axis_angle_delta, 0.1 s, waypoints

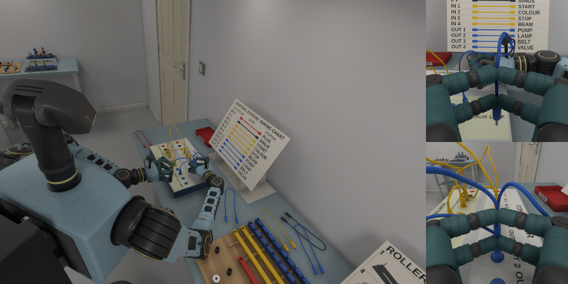R 647 -60 102, 60 80 -7, 80 -60 0, 0, tips 19 -5 109, 19 6 110, -19 6 109, -19 -7 109. L 477 -39 178, 80 -60 -7, -60 -80 0, 0, tips 19 5 109, 19 -6 109, -19 -7 109, -19 7 109. Base. Camera -165 -434 862, 77 27 -58, 39 -92 9

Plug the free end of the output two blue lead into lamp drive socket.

right position: 0.0 0.0 0.0; rotation: -0.53 0.11 0.84 0.4; gripper: 1.5; thumb: 0.0 -1.1 0.0; index: 0.0 1.0 -0.1; middle: 0.0 0.9 0.0; ring: 0.0 -0.9 0.1
left position: 0.0 -0.1 0.0; thumb: 0.0 -0.7 -0.5; index: 0.0 1.1 -0.8; middle: 0.0 0.9 -0.7; ring: 0.0 -0.9 -0.7
base: 0.0 -0.1 0.0
